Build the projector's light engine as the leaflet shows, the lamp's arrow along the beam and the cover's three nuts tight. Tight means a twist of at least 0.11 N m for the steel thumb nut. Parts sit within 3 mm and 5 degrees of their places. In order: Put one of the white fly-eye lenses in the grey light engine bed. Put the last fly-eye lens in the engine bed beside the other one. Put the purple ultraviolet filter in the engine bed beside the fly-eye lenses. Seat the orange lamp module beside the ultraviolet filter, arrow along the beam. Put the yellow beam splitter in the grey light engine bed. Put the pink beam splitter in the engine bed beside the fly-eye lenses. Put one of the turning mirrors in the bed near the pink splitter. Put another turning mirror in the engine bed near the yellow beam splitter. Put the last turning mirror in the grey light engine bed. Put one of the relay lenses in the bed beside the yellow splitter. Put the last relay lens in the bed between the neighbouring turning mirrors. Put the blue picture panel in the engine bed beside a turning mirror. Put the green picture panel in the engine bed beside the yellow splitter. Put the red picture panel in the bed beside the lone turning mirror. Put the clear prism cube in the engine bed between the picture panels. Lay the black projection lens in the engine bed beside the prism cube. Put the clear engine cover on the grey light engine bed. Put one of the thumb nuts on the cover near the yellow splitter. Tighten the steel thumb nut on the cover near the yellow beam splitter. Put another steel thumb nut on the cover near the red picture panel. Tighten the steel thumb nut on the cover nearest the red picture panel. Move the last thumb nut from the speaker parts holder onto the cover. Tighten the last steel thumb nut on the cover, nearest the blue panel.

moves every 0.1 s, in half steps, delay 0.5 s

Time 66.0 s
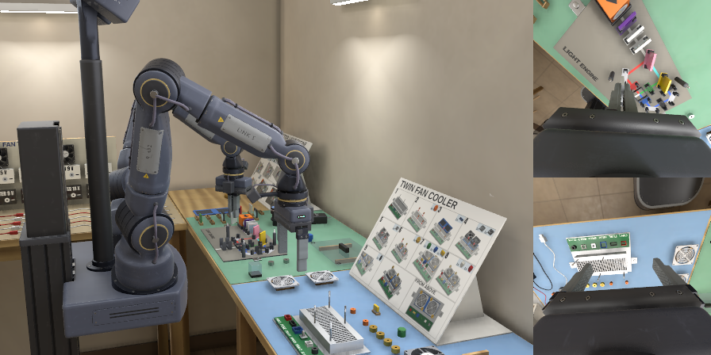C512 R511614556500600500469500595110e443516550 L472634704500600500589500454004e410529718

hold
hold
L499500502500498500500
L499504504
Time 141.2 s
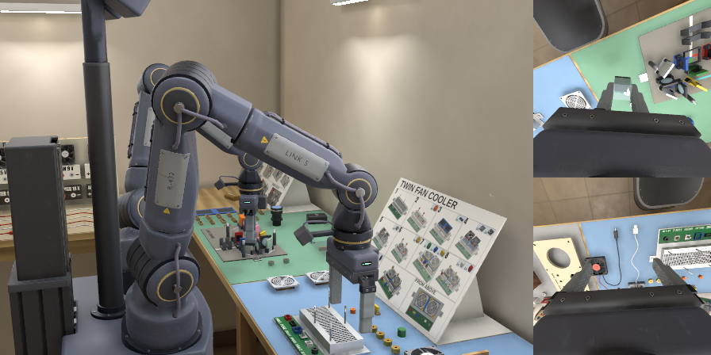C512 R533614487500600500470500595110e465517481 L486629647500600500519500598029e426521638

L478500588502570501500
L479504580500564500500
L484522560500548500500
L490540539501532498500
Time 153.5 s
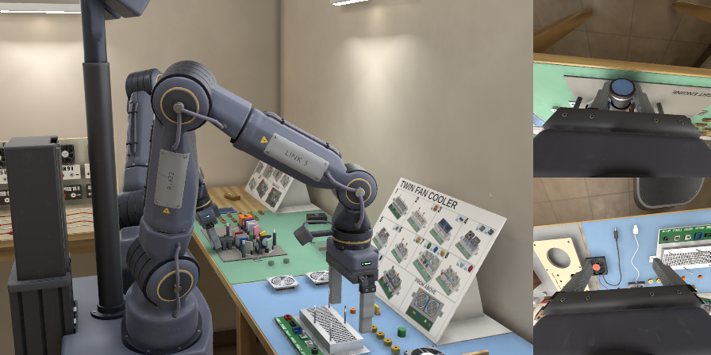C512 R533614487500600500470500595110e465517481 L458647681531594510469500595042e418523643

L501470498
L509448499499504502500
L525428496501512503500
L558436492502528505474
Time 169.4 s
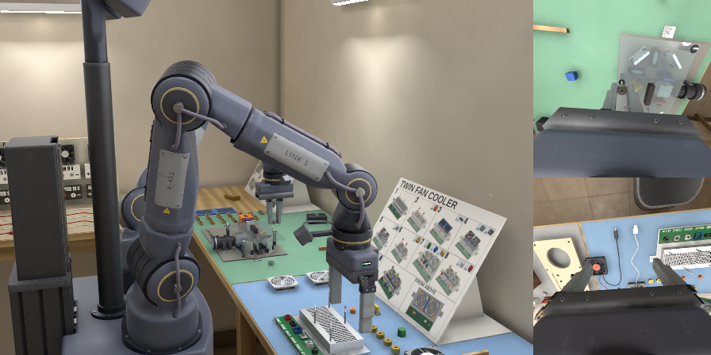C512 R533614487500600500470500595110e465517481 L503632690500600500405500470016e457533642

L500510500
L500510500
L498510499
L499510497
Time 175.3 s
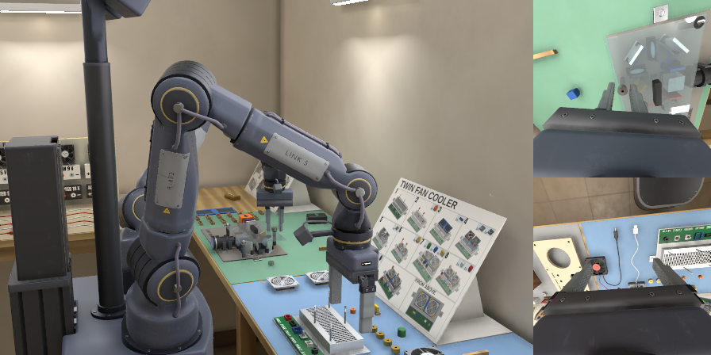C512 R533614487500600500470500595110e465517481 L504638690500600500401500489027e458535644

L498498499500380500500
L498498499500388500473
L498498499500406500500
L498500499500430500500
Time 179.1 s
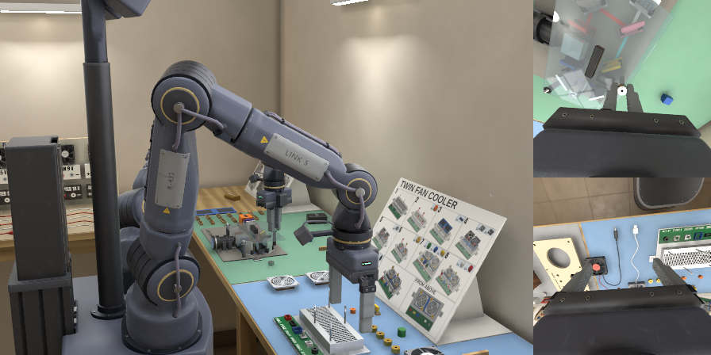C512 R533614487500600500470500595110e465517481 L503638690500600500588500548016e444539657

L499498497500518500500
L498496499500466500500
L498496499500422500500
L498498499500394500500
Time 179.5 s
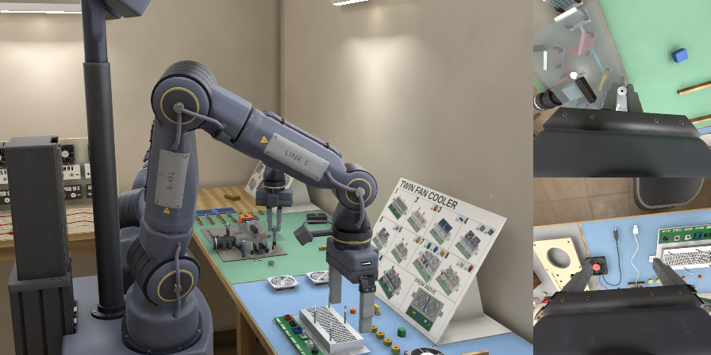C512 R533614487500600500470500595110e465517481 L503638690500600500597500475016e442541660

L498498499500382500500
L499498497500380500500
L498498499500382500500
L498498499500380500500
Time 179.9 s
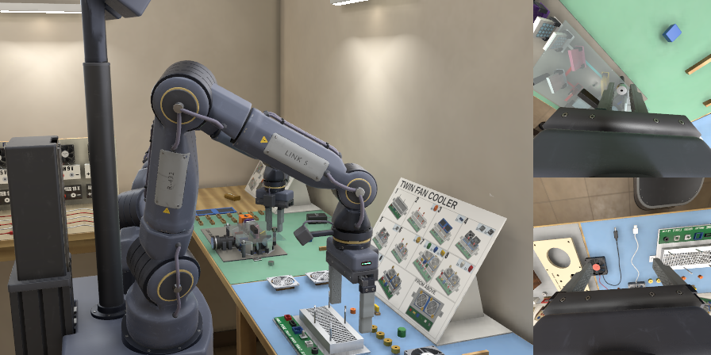C512 R533614487500600500470500595110e465517481 L503638690500600500590500457027e441542661

L498498499500382500500
L499498497500380500500
L498498499499380502500
L498498499499382502500e518496487
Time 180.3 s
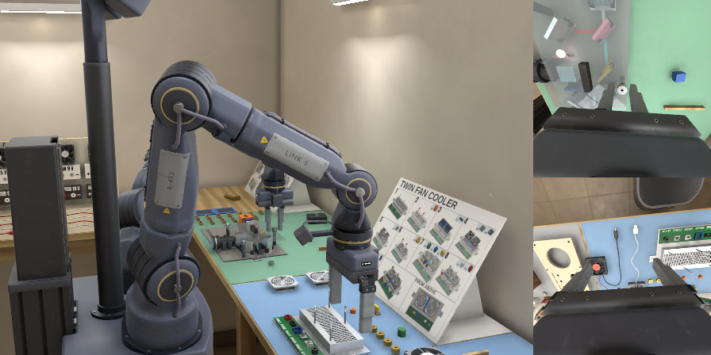C512 R533614487500600500470500595110e465517481 L503638690500600499594500533027e444539658

L498500499500382500500
L498500499500384500500
L498498499500384500500
L500498500500382500500
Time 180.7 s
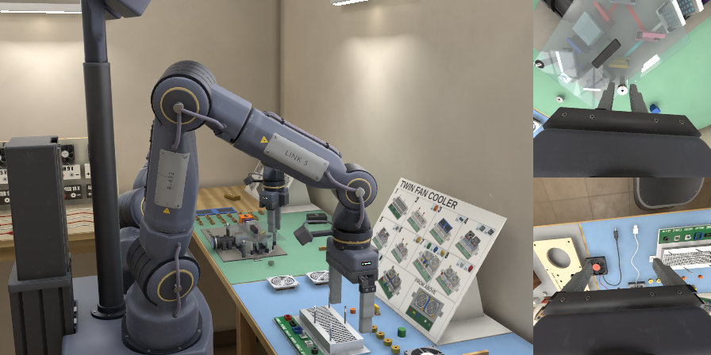C512 R533614487500600500470500595110e465517481 L503638690501600500538500593027e448537654

L499498497500384500500
L499498497499382502500
L498498499499382502500
L498500499500380500500
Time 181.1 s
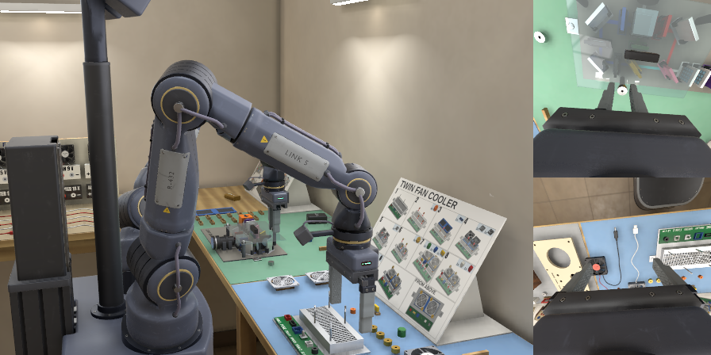C512 R533614487500600500470500595110e465517481 L503638690500600500457501590027e451536651

L498498499500382500500
L498498499500382500500
L500498500500382500500
L498500499500382500500
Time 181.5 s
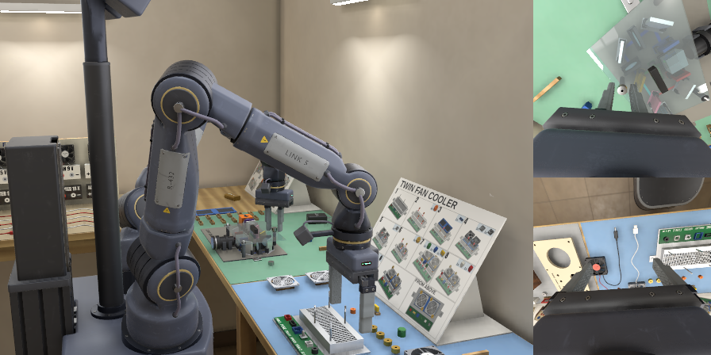C512 R533614487500600500470500595110e465517481 L503638690500600500404500529027e455535646

L498500499500380500500
L498498499500384500500
L498498499500382500500
L498498499500384500473
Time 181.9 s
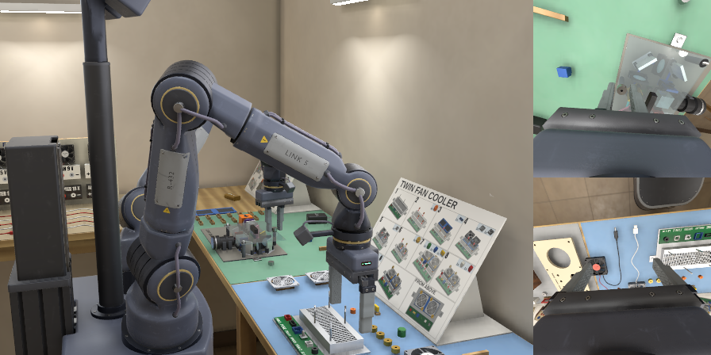C512 R533614487500600500470500595110e465517481 L503638690500600499421500439027e462535641

L498500499500404500500
L498500499499430502500
L498498499499460502500
hold
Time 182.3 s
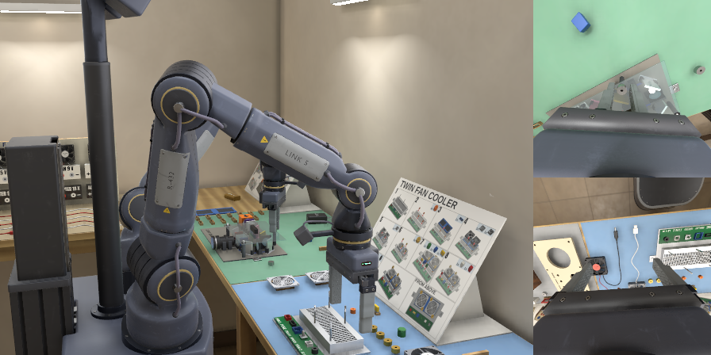C512 R533614487500600500470500595110e465517481 L503638690500600499493499400027e467536635

hold
hold
hold
hold
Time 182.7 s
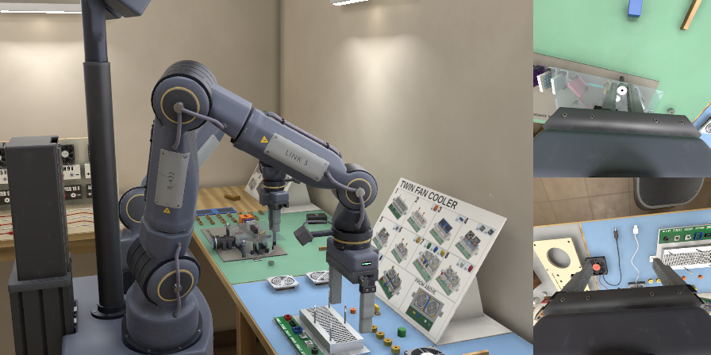C512 R533614487500600500470500595110e465517481 L503638690500600499549499413017e471538633

L499498497501524498500
L499498497501552498500
L499498497500582500500
L499498497500606500500
L499498497500620500500
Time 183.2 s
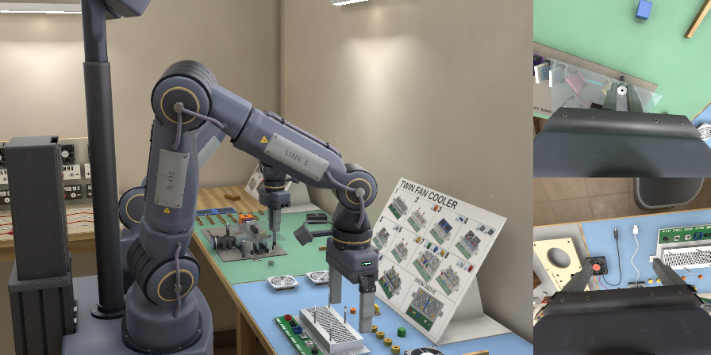C512 R533614487500600500470500595110e465517481 L503638690500600499554499416016e471538632

L499498497500622500500
L499498497498622499500
L499498497498620499500
L499498497498622499500
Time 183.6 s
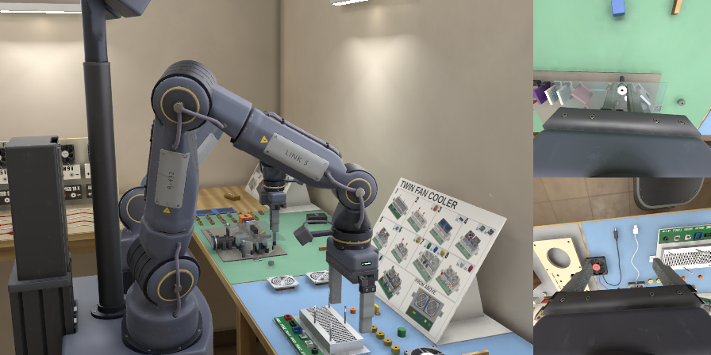C512 R533614487500600500470500595110e465517481 L503638690500600500515500401016e469537634

L499498497498622499500
L499498497498622499500
L499498497500624500500
L499498497500622500500
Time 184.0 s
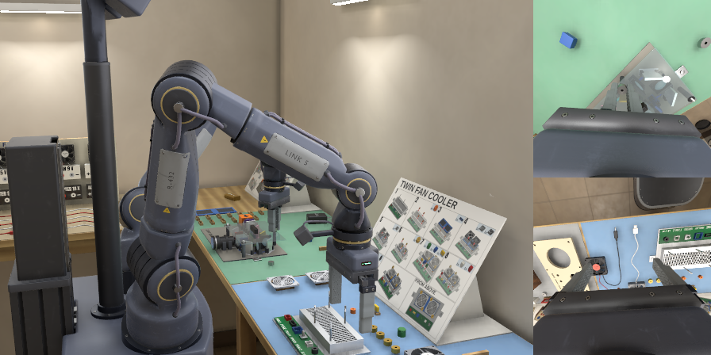C512 R533614487500600500470500595110e465517481 L503638690500600500435500424016e463535639

L499498497500620500500
L499498497498620499500
L499498497498618499500
L499498497500620500500
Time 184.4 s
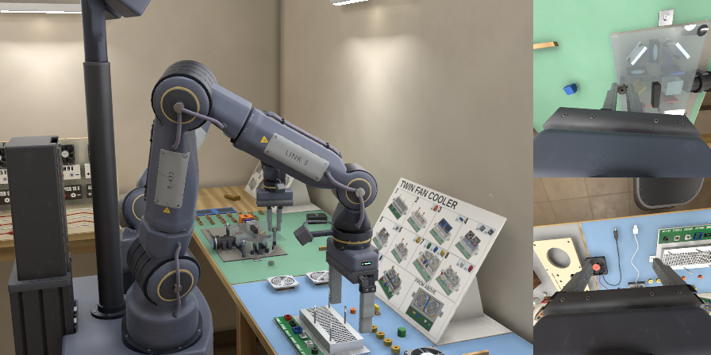C512 R533614487500600500470500595110e465517481 L503638690500600500400500501016e458535644

L499498497500620500500
L499498497500622500500
L499498497500620500500
L499498497500622500500
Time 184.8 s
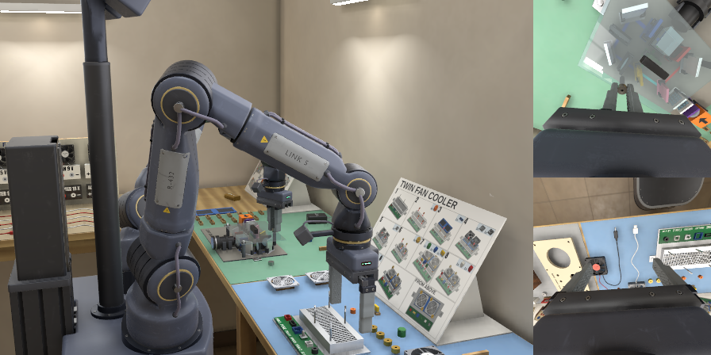C512 R533614487500600500470500595110e465517481 L504638690500600500443500582016e452536650

L498498499498620499500
L498498499498624499500
L498498499500622500500
L498498499501622498500
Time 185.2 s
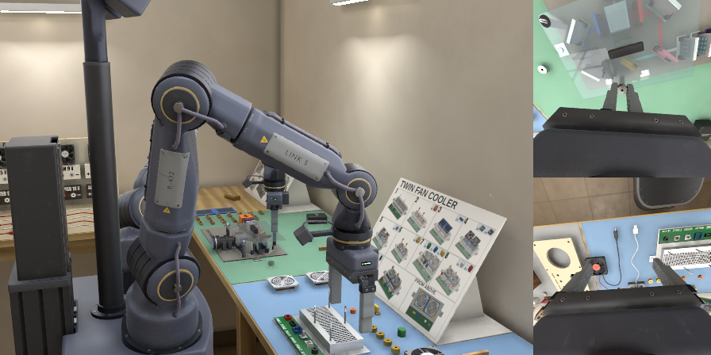C512 R533614487500600500470500595110e465517481 L504638690500600500514500599016e449537653

L498498499501622498500
L498498499500620500500
L498498499500618500514
L498498499500598500511
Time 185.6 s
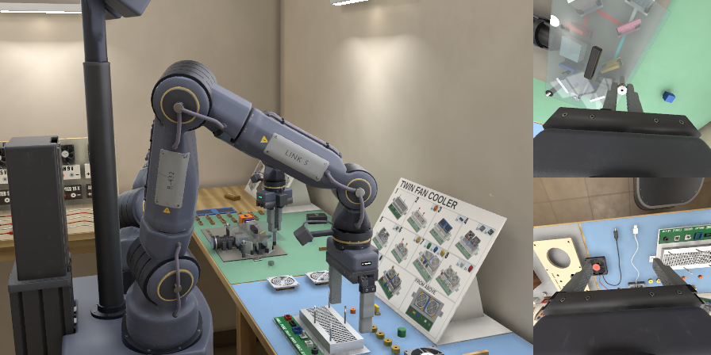C512 R533614487500600500470500595110e465517481 L503638690500600500585500553016e445539656

L498498499500566500500
L498498499498514499500
L499498497500466500500
L499498497500422500500
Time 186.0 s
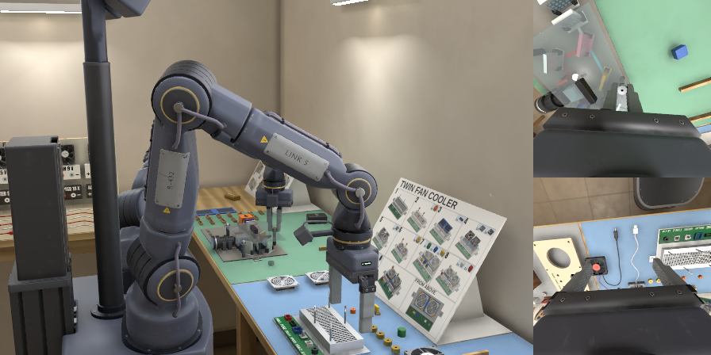C512 R533614487500600500470500595110e465517481 L503638690500600500596500470016e442541660

L498498499500396500500
L498498499500384500500
L498498499500382500500
L499498497500382500500
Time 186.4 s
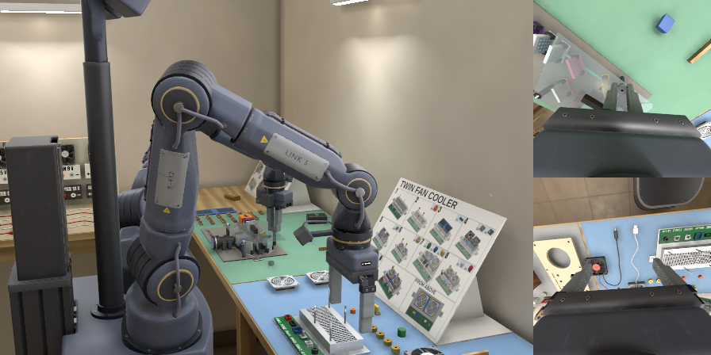C512 R533614487500600500470500595110e465517481 L503638690500600499581500441016e440542662

L498498499500382500500
L498498499500382500500
L500498500500382500500
L501498498500380500500
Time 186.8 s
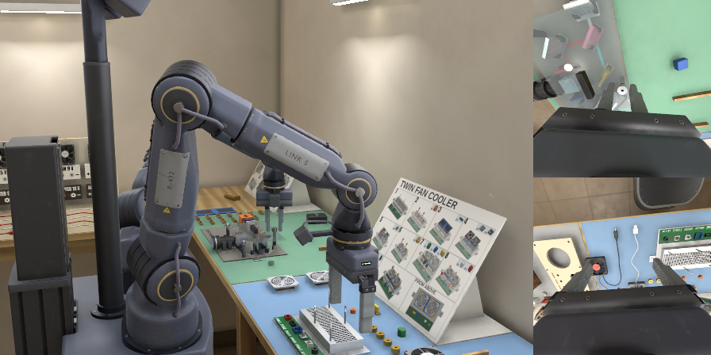C512 R533614487500600500470500595110e465517481 L503638690500600500599500511027e443540659

L499498497499380502500
L496498499499382502500
L498498499500382500500e516496487
L498498499500382500500
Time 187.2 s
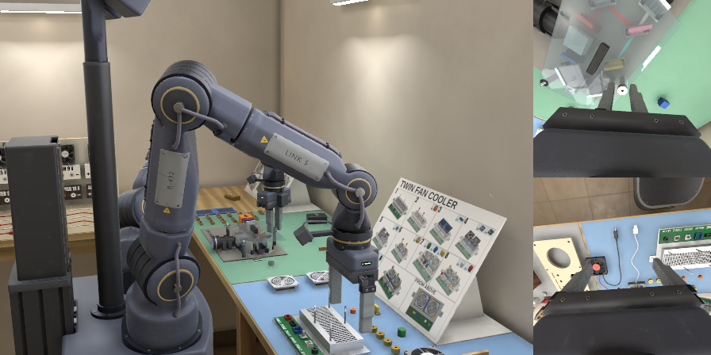C512 R533614487500600500470500595110e465517481 L503638690500600500559500581027e446538656

L498498499500384500500
L500498500500384500500
L498498499500382500500
L498500499500382500500
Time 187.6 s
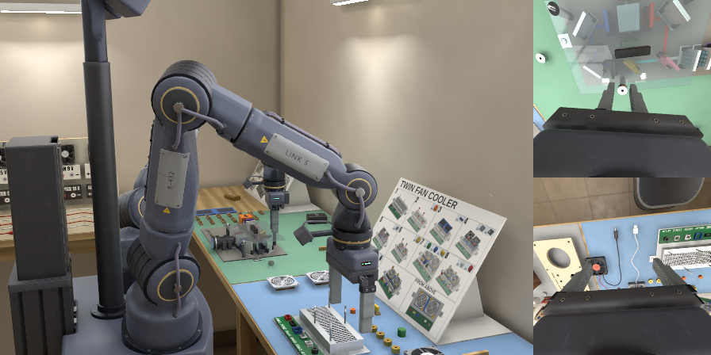C512 R533614487500600500470500595110e465517481 L503638690500600500468500595027e451536651

L499500497500382500500
L499498497500382500500
L498498499500382500500
L498498499500380500500
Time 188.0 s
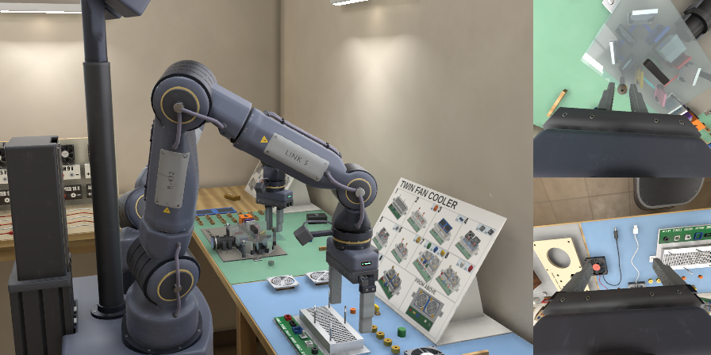C512 R533614487500600500470500595110e465517481 L503638690500600500409500540027e454535647

L498498499500382500500
L498498499500380500500
L498500499500380500500
L498500499500384500500
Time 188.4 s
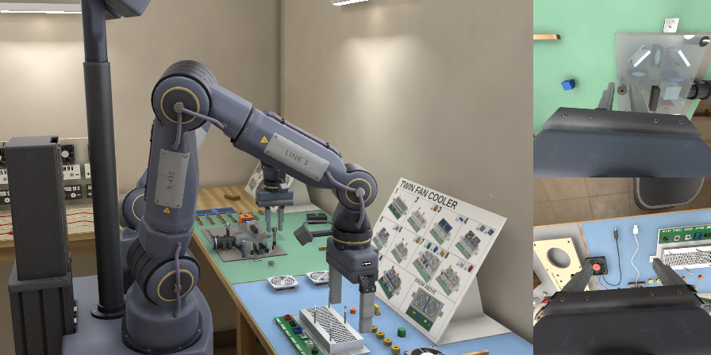C512 R533614487500600500470500595110e465517481 L503638690500600500409500458027e459535643

L498498499500386500473
L498498499500402500500
L500498500500432500500
L498498499500462500500
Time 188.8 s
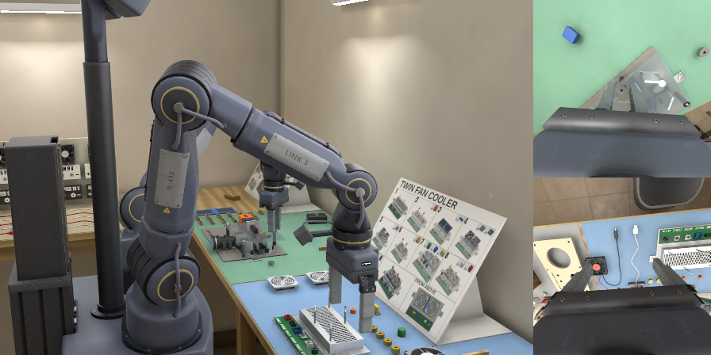C512 R533614487500600500470500595110e465517481 L503638690500600500461500408027e463535639

L499498497500486500500
hold
hold
hold
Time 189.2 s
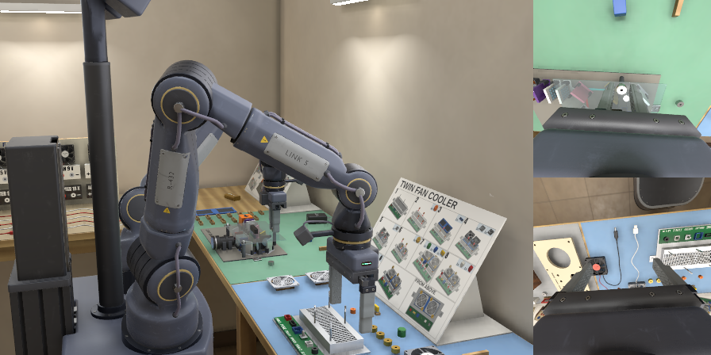C512 R533614487500600500470500595110e465517481 L503638690500600500533500406020e469537634

hold
L499498497500524500500
L499498497500552500500
L499498497500582500500
L499498497500604500500
L499498497500618500500
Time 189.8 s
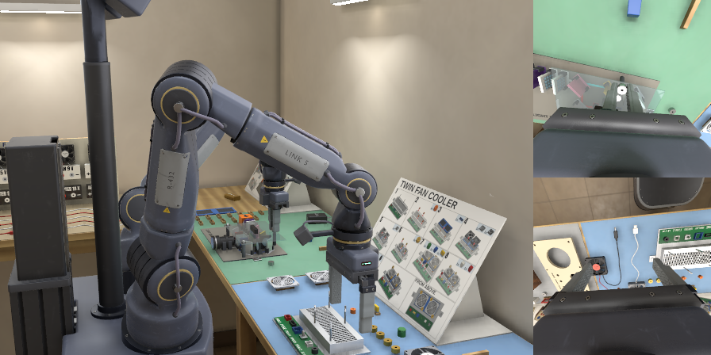C512 R533614487500600500470500595110e465517481 L503638690500600500543500410016e470537633

L499498497500620500500
L499498497498620499500
L499498497498620499500
L499498497498622499500
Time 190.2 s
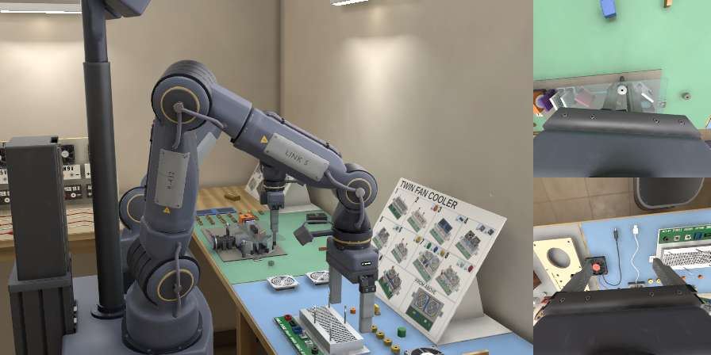C512 R533614487500600500470500595110e465517481 L503638690500600500503500400016e468536635

L499498497500622500500
L499498497500622500500
L499498497498620499500
L499498497498620499500
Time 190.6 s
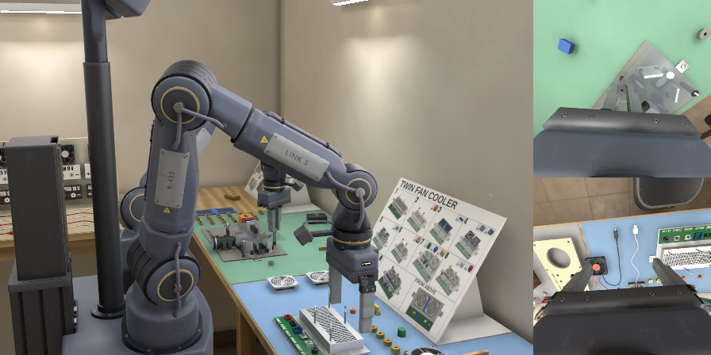C512 R533614487500600500470500595110e465517481 L503638690500600500428500430016e462535640

L499498497500620500500
L499498497500618500500
L499498497500616500500
L499498497500618500500
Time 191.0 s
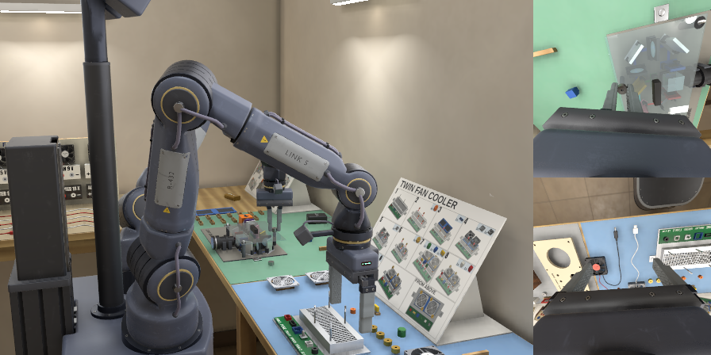C512 R533614487500600500470500595110e465517481 L503638690500600500400500508016e457535645

L499498497500618500500
L499498497498618499500
L499498497498618499500
L499498497500620500500
